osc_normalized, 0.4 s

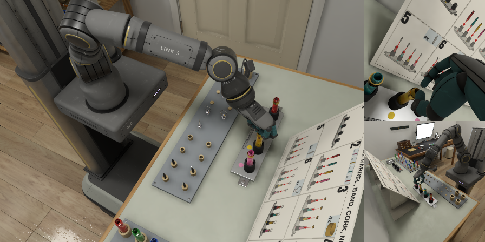R 590 25 948, 0 7 -100, 96 -28 -2, 3, tips 15 27 91, 16 48 92, 5 37 55. Base. Camera 731 -416 1636, -39 45 -80, 84 53 -12

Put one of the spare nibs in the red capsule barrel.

[-0.085, -0.110, 0.088, -0.009, 0.000, 0.085, 0.73, 0.000, -0.010, 0.000, -0.003, 0.021, 0.000, 0.000, -0.003, 0.034, 0.000, 0.000, 0.000]
